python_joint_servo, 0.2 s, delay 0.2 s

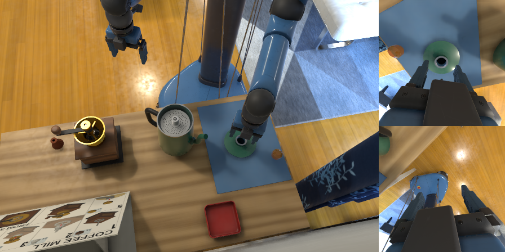R joints 6 -11 121 0 -110 -5, 357 -243 969, 0 0 -100, 0 -100 0, 94. L joints -3 9 81 0 -90 0, 491 194 871, 0 0 -100, -5 -100 0, 64. Torso joints 817. Base. Camera 897 102 1739, -41 -9 -91, -28 96 2
right.servo_j([0.098, -0.192, 2.112, 0.000, -1.917, -0.094])
right.gripper.move(0.094)
left.servo_j([-0.052, 0.158, 1.422, 0.000, -1.578, -0.001])
left.gripper.move(0.064)
torso.move(0.817)
base.move(0.000, 0.000, 0.000)

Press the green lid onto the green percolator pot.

left.servo_j([-0.051, 0.164, 1.355, 0.001, -1.517, -0.003])
